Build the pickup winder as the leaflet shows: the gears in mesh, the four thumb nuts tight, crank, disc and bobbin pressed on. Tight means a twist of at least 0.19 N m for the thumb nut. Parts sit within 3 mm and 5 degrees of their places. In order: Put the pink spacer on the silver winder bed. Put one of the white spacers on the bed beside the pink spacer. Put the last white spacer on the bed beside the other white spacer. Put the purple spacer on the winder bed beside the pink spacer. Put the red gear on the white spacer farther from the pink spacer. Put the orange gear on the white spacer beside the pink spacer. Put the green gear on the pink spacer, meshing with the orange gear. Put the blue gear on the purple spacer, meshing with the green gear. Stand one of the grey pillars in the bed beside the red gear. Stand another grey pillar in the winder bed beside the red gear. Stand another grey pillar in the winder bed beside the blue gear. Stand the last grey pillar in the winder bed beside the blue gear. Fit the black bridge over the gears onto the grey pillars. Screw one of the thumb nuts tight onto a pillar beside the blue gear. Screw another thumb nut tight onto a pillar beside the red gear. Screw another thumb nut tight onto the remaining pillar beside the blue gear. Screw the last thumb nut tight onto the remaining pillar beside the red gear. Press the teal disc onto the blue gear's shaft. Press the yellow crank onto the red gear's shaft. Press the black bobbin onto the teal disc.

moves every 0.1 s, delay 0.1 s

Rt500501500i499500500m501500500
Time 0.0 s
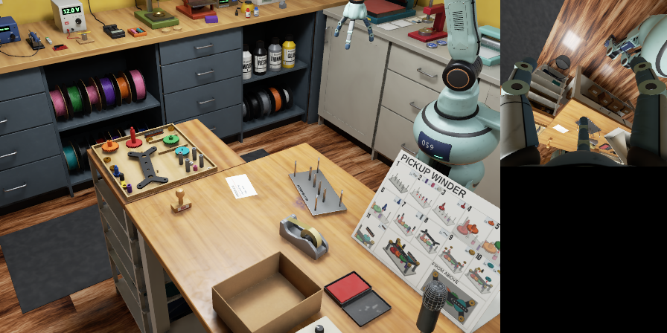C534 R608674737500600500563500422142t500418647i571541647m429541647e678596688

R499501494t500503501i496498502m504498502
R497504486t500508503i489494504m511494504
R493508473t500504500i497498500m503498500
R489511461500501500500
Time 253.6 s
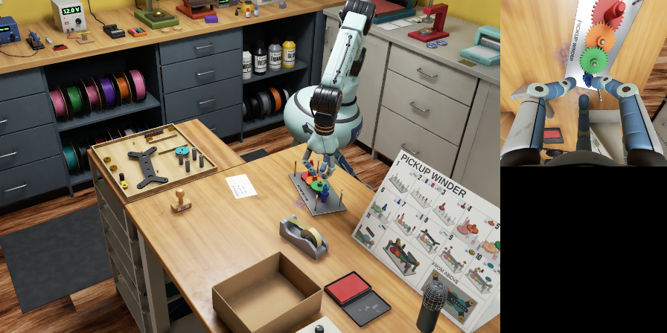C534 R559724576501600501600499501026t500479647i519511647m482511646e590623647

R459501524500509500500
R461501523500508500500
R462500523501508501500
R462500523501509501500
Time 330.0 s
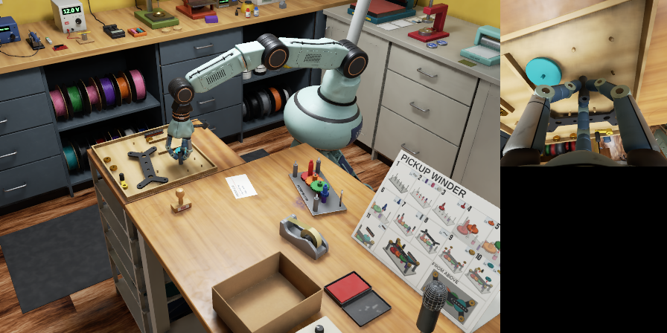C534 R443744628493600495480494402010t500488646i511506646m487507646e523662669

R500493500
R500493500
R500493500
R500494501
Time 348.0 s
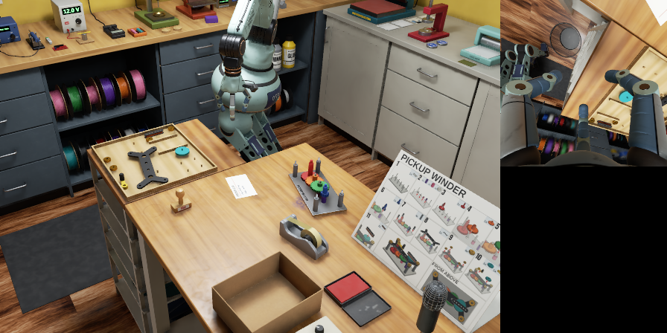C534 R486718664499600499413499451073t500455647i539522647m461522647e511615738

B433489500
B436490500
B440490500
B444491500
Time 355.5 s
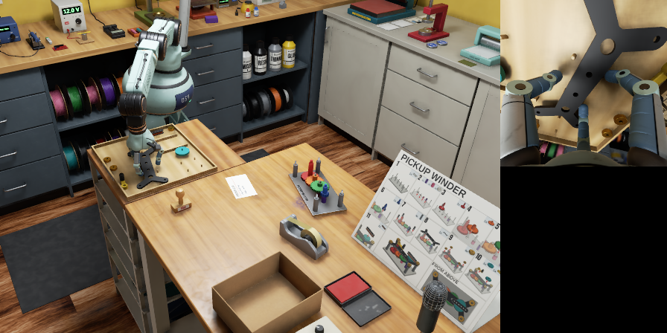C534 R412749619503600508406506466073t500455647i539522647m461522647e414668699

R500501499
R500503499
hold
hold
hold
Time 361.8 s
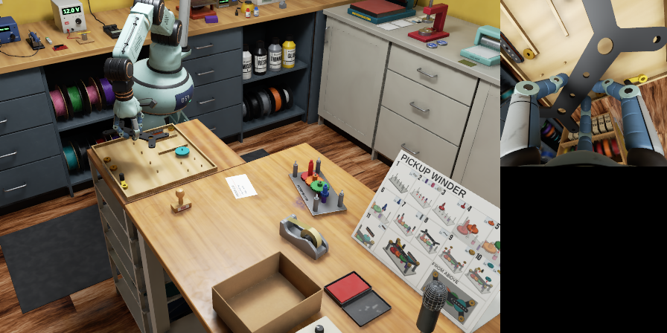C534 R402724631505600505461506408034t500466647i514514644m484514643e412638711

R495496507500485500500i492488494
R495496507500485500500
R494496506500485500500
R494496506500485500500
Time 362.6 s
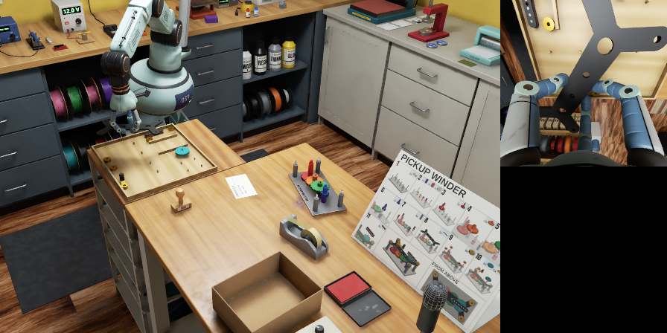C534 R397721637502600506506506400034t500466647i514514643m485514643e411632715

R495496506500485500500
R495497506500485500500
R495497506500485500500
R495497507500485500500i494487495
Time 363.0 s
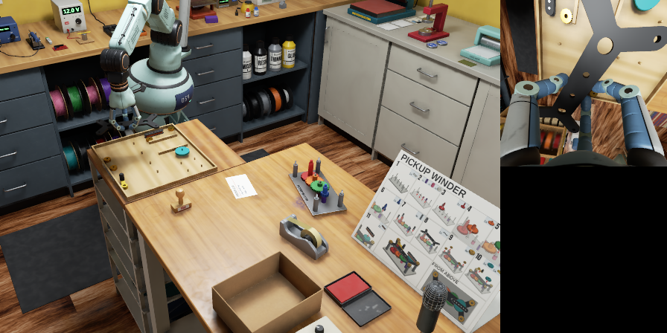C534 R395720640501600507528506404034t500466647i514514643m485514643e411630717

R495498508500485500500
R495499508500484500500
R494500508501484500500
R494500509501484500500
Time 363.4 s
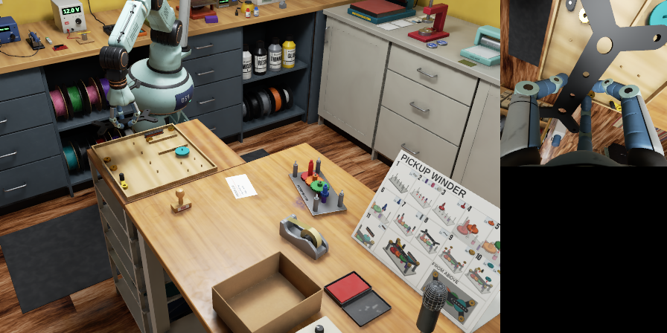C534 R393719643499600506550506414034t500465647i514514644m485514643e411627719

R494499509500484500500i491490495
R495499509500484500500
R495499508500484500500
R495499508500485500500
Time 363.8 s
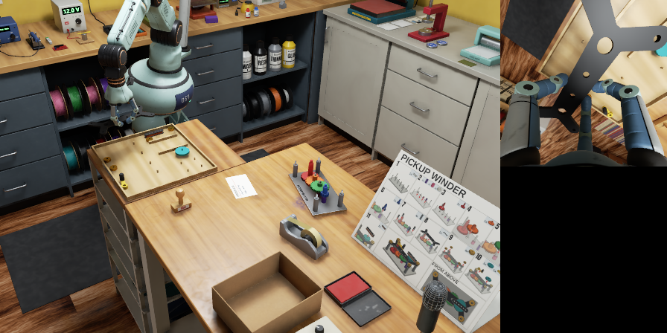C534 R390719647498600506571506430034t500466647i514514644m485514643e411623722

R495499509500484500500
R495499508500484500500
R495500508500484500500i493488495
R495500508500485501500
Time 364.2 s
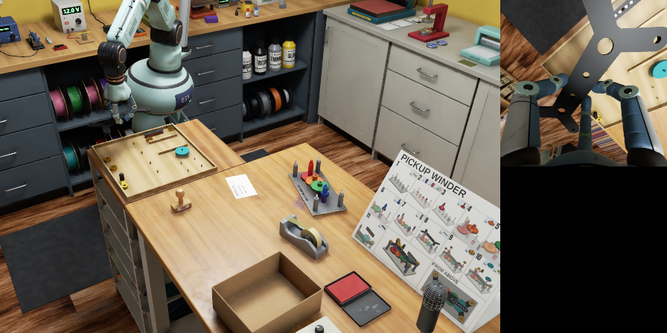C534 R388719651496600505586506449034t500466647i513514643m485514643e411620724

R494499508500485501500
R495499508500484500500
R495500508501484500500
R495500509501484500500
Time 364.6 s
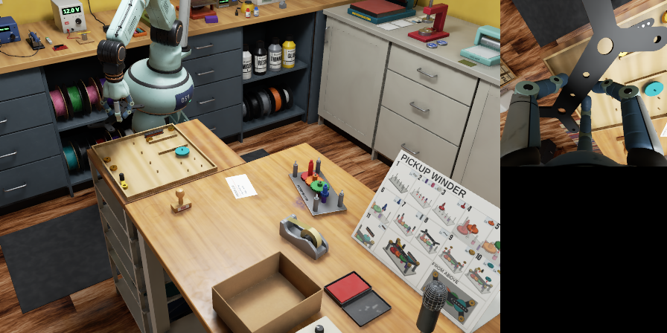C534 R385718654495600504595506468034t500466647i514514643m485514643e411618726

R495499509500484500500
R494499509500484500500
R493499508500484500500
R494499508500484500500
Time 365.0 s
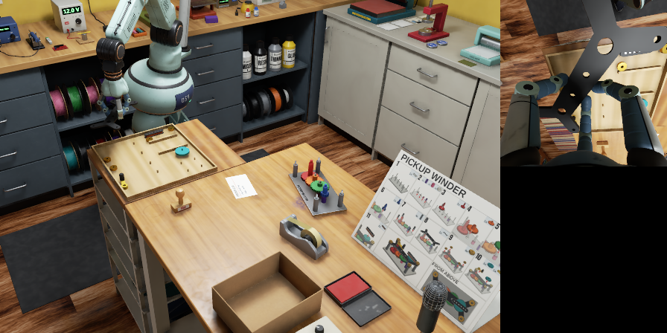C534 R383718658494600503600506495034t500466647i513514643m485514643e410615730

R495499508500484500500
R495500509500484500500
R495500509500485500500
R496499507500488500500
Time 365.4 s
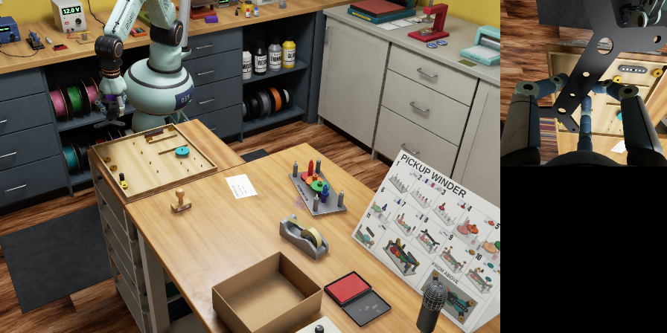C534 R380718662494600501598506519034t500466647i513514643m485514643e410613733

R497499504500492500500
R498500502
hold
Ri494487495
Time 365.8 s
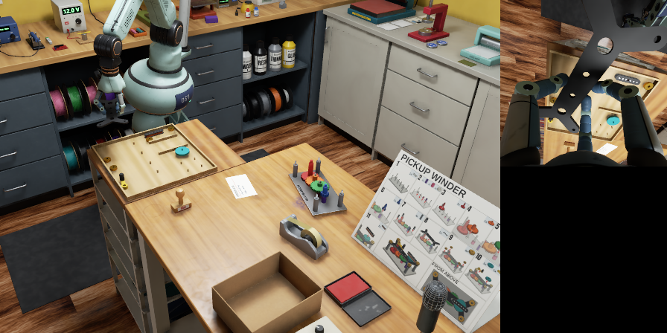C534 R379718663494600501596506529033t500466647i513514643m485514643e410612733

hold
hold
R501500500500499500500 B501503500
B504508500
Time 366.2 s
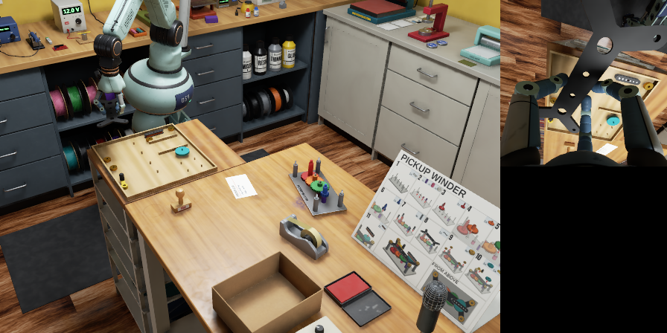C534 R379718663494600501596506529033t500466647i514514643m485514643e410612733

B508514500
B512520500
R501499500 B514525499
B516529499
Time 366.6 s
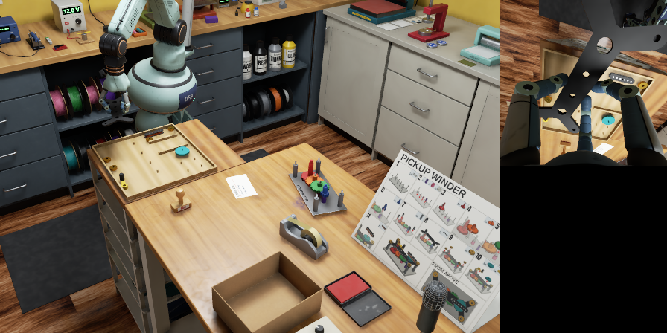C534 R384718666494600501595506530033t500466647i514514643m485514643e415612737

B518532500
B519534500
B519536500
B520536499
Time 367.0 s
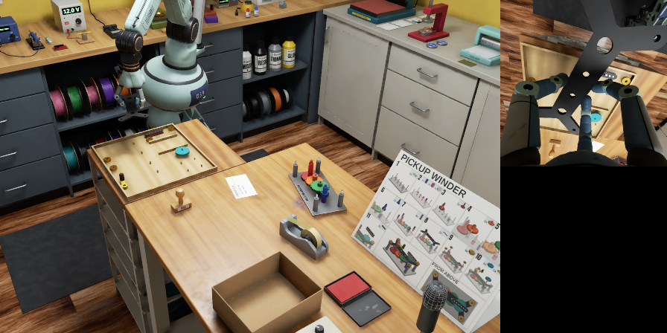C534 R399718676494600501595506529033t500466647i514514643m485514643e432612748

B519535499
B518533500
B517530500
B515525500
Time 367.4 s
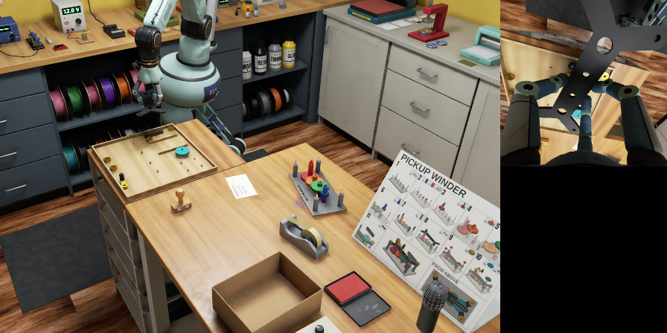C534 R412718685494600501595506529033t500466647i514514643m485514643e442612755

B512521499
B509517500
B506511500
hold
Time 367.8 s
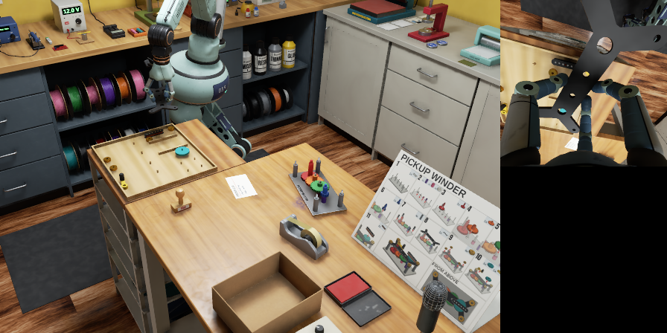C534 R422718691493600500595506529033t500466647i514514643m485514643e453612761

B503501500
B509501500
B518503500
Ri494486495 B526505499
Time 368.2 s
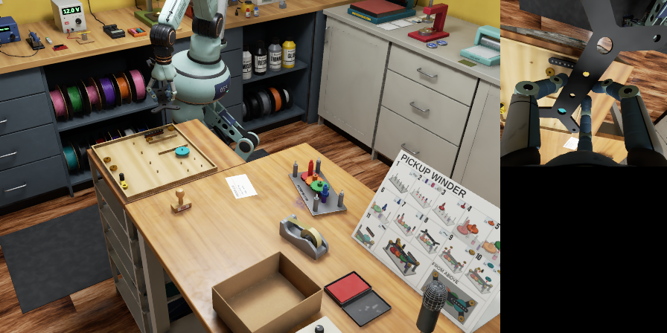C534 R424718691494600501595506529033t500465647i514514643m485514643e456612760

B534506499
B541507500
Ri492490494 B547508500
B553509499
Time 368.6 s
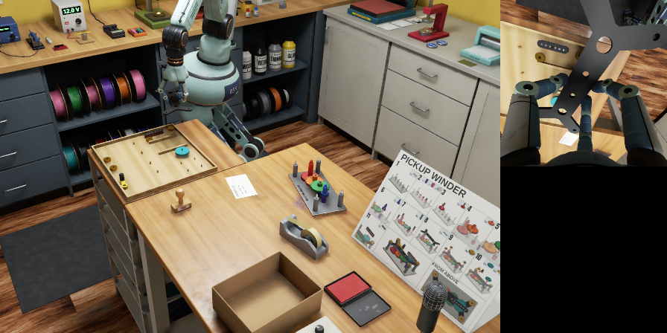C534 R436718687494600500595506529033t500465647i514513644m486514643e467612757

B558510499
B562510499
B564510499
B567511499
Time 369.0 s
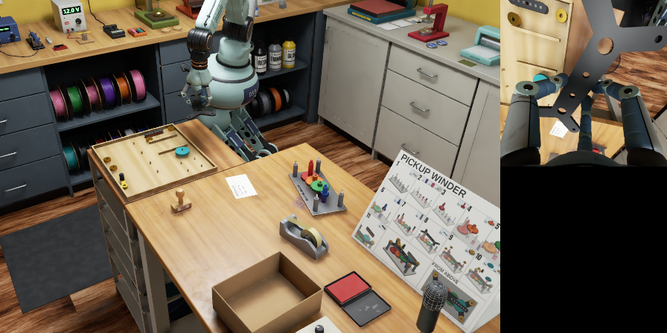C534 R460718678494600501596506529033t500466647i513514643m485514643e491612749

B569512500
B571512499
B570512499
B568511499
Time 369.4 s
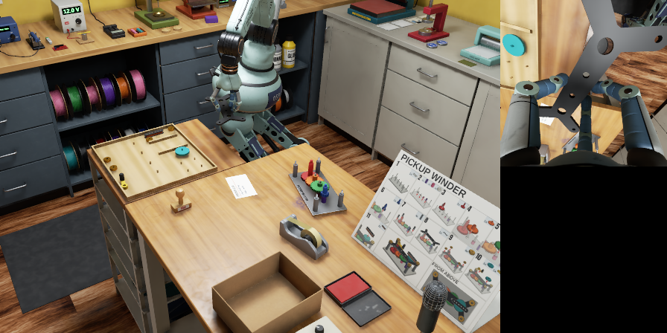C534 R488718669494600501596506529033t500466647i513514643m485514643e520612739

B566511499
B564510499
B560510500
R500500500 B555509500
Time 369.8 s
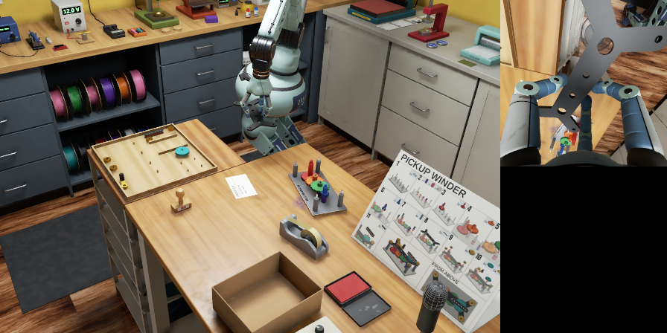C534 R516718659494600501596506528033t500466647i513514643m485514643e547612729

B550508499
B543507499
Ri494489496 B536506500
B529505500
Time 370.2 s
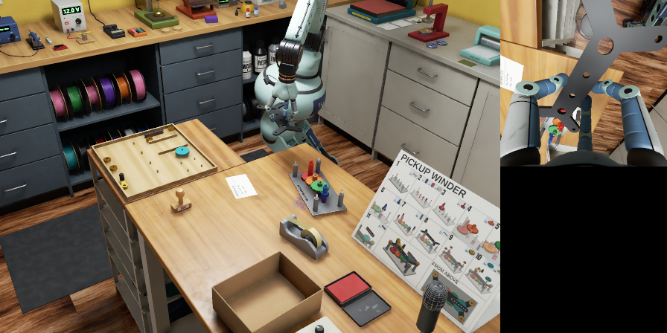C534 R537718652493600501596506528033t500466647i513514643m485514643e568612722

B522504500
B514502500
hold
B503498500
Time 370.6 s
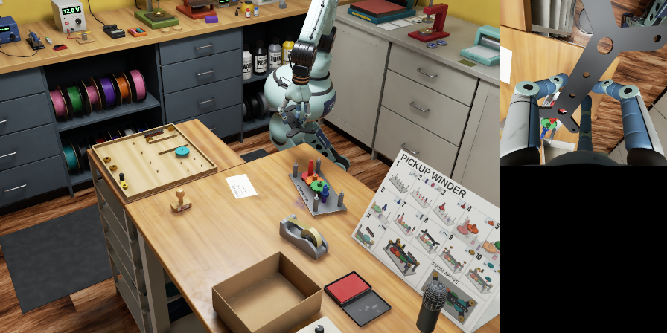C534 R547718648493600501596506528033t500466647i513514643m486514643e578612718

B507493500
B513487499
B519481499
B524476500
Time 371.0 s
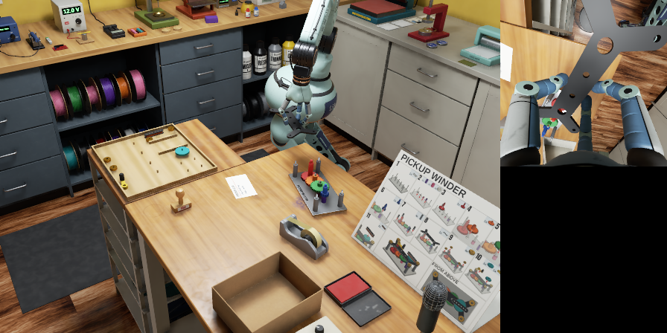C534 R547718645494600500596506528033t500466647i513514643m486514643e579612715

B527472500
B530469500
B532466500
B534465500
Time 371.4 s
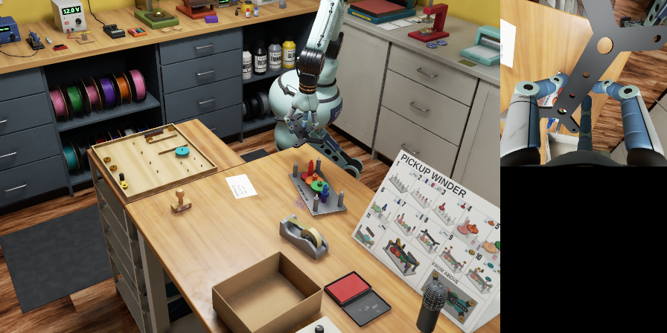C534 R551718629494600501596506528033t500466647i513514643m486514643e583612699

B535464500
B534465500
B533465500
B530468500
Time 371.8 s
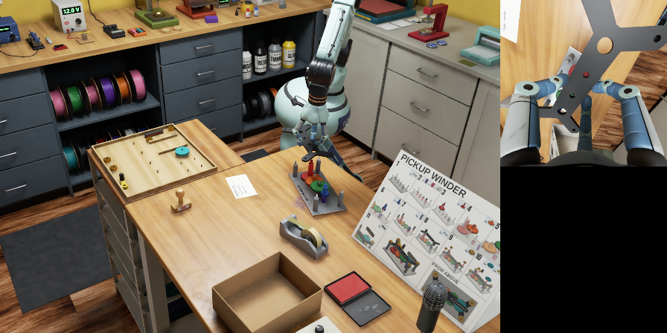C534 R558718605494600501596506528033t500466647i513514643m486514643e590612673

B528471500
B524476500
B519480500
B514485500
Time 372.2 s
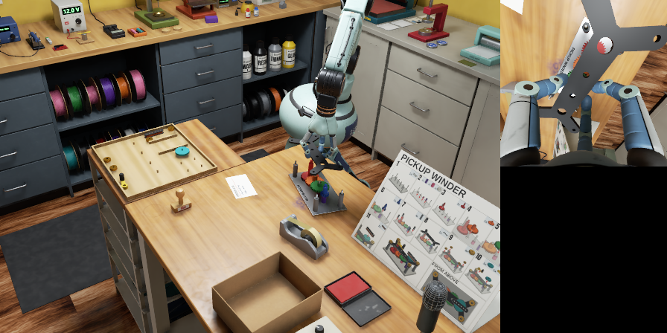C534 R562718591494600501596506528033t500466647i513514643m486514643e593612661

B509491500
hold
hold
hold
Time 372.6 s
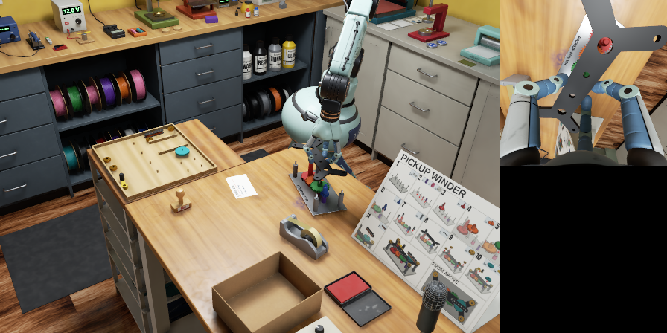C534 R563718585494600501596506528033t500466647i513514643m486514643e595612655

hold
hold
hold
hold
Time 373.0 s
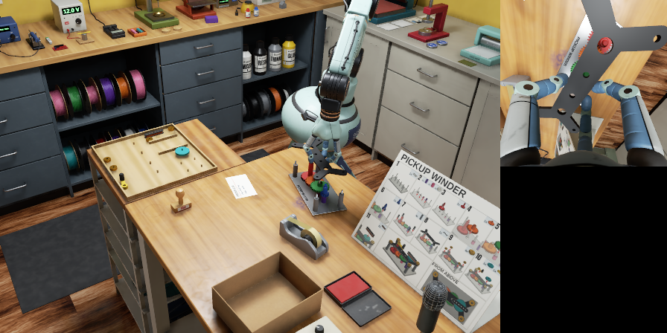C534 R563718585494600501596506528033t500466647i513514643m486514643e595612655

R501502501i493488495
R501505501
R502509502500500501500
R503513503500500502500
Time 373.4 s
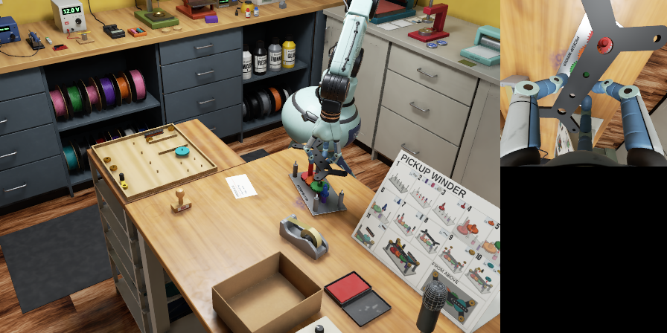C534 R564720586493600501596506528033t500466647i513514643m486514643e595613655

R504514504500501502500
R503514504
R502511503499500501500
R501508501
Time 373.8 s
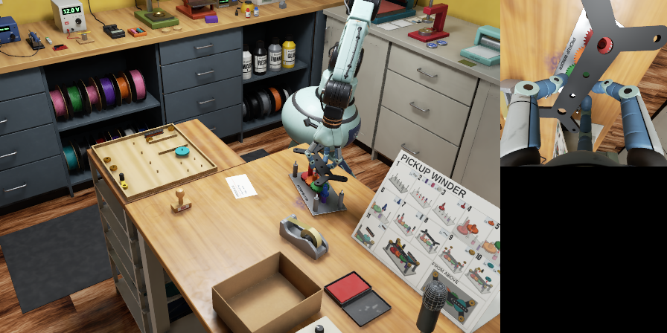C534 R565726587491600500596509527033t500466647i513514643m486514643e596614653

R500506500500500500500
R499507500
R499507499
R500507500
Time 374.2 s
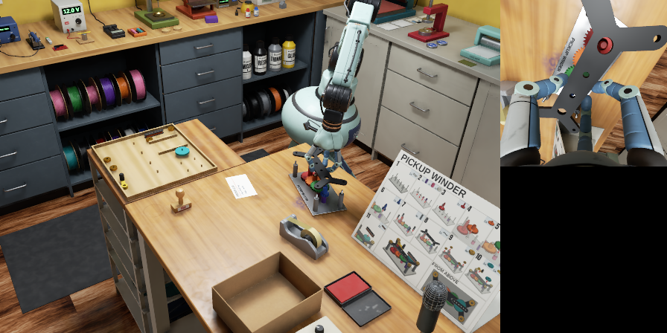C534 R565729587491600500596509527033t500466647i513514643m486514643e596615652

R500506500
R500505501
R500505501
R500505500
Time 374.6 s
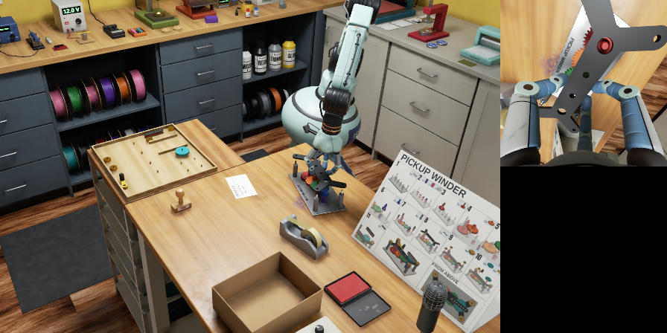C534 R565731587491600500596509527033t500466647i513514643m486514643e595616651

hold
hold
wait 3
R501501500
R501503500
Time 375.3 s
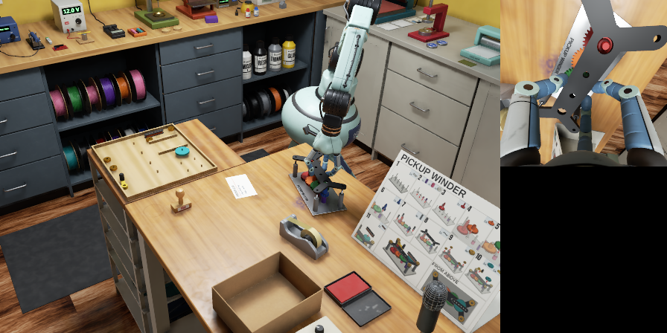C534 R565732587491600500596509527033t500466647i513514643m486514643e595616651

R500503500
R500502500
R500502500
R500502500
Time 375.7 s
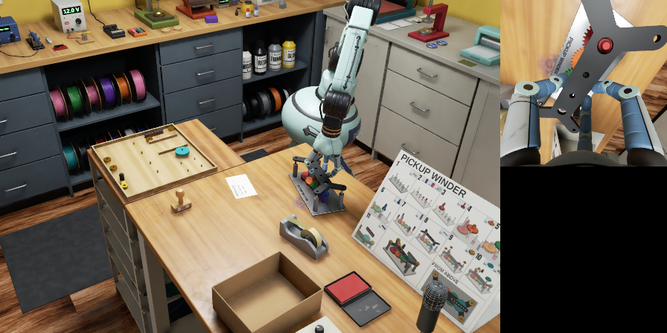C534 R565734587491600500596509527033t500466647i513514643m486514643e595617650

R500503500
R500503500
R500503500i494487495
R500503500
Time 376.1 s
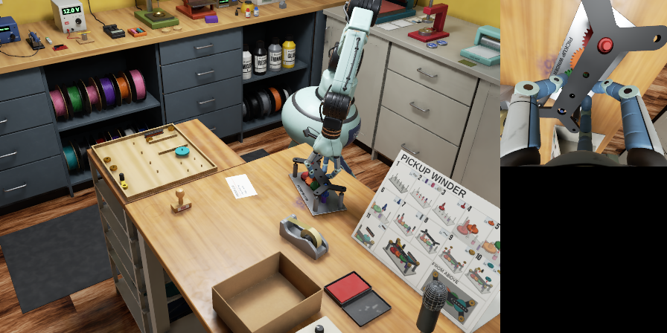C534 R565735587491600500596509527033t500466647i513514643m486514643e595617650

hold
R500502500
Ri492490495
hold
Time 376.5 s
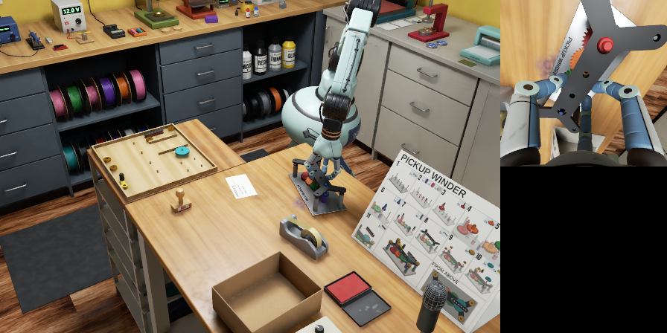C534 R565736587491600500596509527033t500466647i514514643m486514643e595618649

hold
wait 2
R500501500
R499502500
R499503500
